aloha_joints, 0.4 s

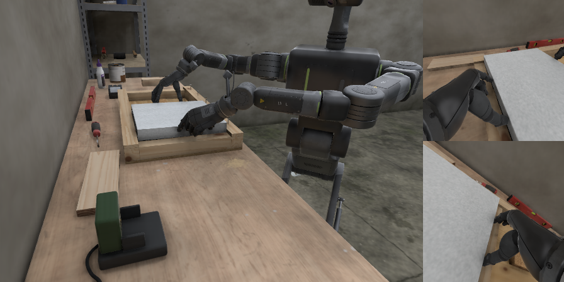R joints 105 139 -88 127 66 -69 40, 176 -609 88, 6 -1 -100, 65 -76 5, 94, tips 13 -8 122, 21 96 126, 4 106 125, -13 107 122, -28 104 102. L joints 88 -18 -89 65 84 -37 49, 374 -369 85, -41 -45 -79, -70 71 -4, 65, tips 17 8 123, 16 -100 125, 6 -44 74, -10 -40 67, -21 -39 60. Torso joints 261. Camera 1122 49 426, -82 -39 -41, -44 90 3
[1.528, -0.314, -1.548, 1.133, 1.463, -0.654, 0.863, 0.68, 0.017, 0.008, 0.123, 0.016, -0.100, 0.125, 0.006, -0.044, 0.074, -0.010, -0.040, 0.067, -0.021, -0.039, 0.060, 1.825, 2.420, -1.538, 2.219, 1.147, -1.211, 0.705, 0.98, 0.013, -0.008, 0.122, 0.021, 0.096, 0.126, 0.004, 0.106, 0.125, -0.013, 0.107, 0.122, -0.028, 0.104, 0.102, 0.261]

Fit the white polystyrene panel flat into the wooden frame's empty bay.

[1.493, -0.330, -1.552, 1.097, 1.480, -0.653, 0.818, 0.66, 0.018, 0.008, 0.123, 0.018, -0.097, 0.126, 0.006, -0.044, 0.074, -0.010, -0.040, 0.067, -0.021, -0.040, 0.060, 1.843, 2.407, -1.596, 2.217, 1.106, -1.203, 0.725, 0.97, 0.016, -0.008, 0.122, 0.022, 0.095, 0.126, 0.004, 0.106, 0.125, -0.013, 0.107, 0.122, -0.028, 0.104, 0.102, 0.261]
